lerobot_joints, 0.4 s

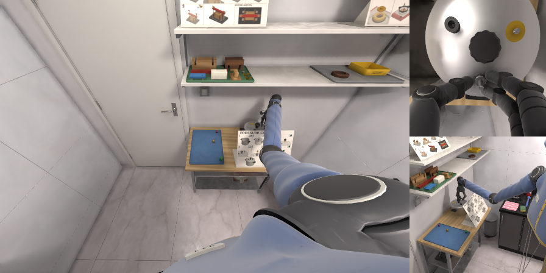R joints 36 32 35 55 3 -101 -20, 733 -926 168, 1 1 -100, 88 -48 0, 16, tips 0 -20 175, 15 23 177, -15 16 176. Torso joints 932. Base. Head -26 44. Camera 131 -46 951, 64 -31 -70, -44 -90 0
{"j1.pos": 36.2, "j2.pos": 31.5, "j3.pos": 35.4, "j4.pos": 54.5, "j5.pos": 3.2, "j6.pos": -100.6, "j7.pos": -20.4, "grip.pos": 11, "thumb_x.pos": 0.0, "thumb_y.pos": -19.6, "thumb_z.pos": 175.0, "index_x.pos": 15.2, "index_y.pos": 22.6, "index_z.pos": 177.2, "middle_x.pos": -15.2, "middle_y.pos": 16.0, "middle_z.pos": 176.4, "t1.pos": 931.7, "forward.pos": 0.0, "left.pos": 0.0, "turn_left.pos": 0.0, "pan.pos": -25.9, "tilt.pos": 44.1}

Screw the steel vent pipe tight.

{"j1.pos": 36.2, "j2.pos": 31.6, "j3.pos": 35.0, "j4.pos": 56.7, "j5.pos": 3.3, "j6.pos": -102.6, "j7.pos": -20.2, "grip.pos": 11, "thumb_x.pos": 0.0, "thumb_y.pos": -20.2, "thumb_z.pos": 175.0, "index_x.pos": 15.2, "index_y.pos": 24.6, "index_z.pos": 177.7, "middle_x.pos": -15.2, "middle_y.pos": 15.0, "middle_z.pos": 176.4, "t1.pos": 931.7, "forward.pos": 0.0, "left.pos": 0.0, "turn_left.pos": 0.0, "pan.pos": -25.8, "tilt.pos": 44.0}
